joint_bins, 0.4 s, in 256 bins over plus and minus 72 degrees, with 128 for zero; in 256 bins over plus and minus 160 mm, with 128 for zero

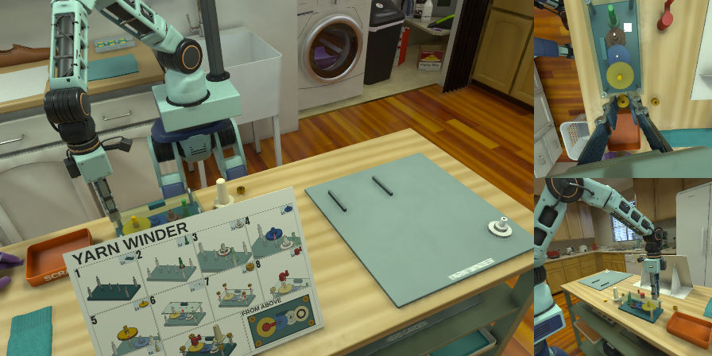R joints 59 39 36 94 -26 56 -117, 468 -290 125, 0 0 -100, 97 23 0, 23. Torso joints 380. Base. Camera 1272 -154 740, -75 25 -61, 36 93 -6

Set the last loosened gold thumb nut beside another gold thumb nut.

105 135 108 108 140 133 199 25 128 128 128 128
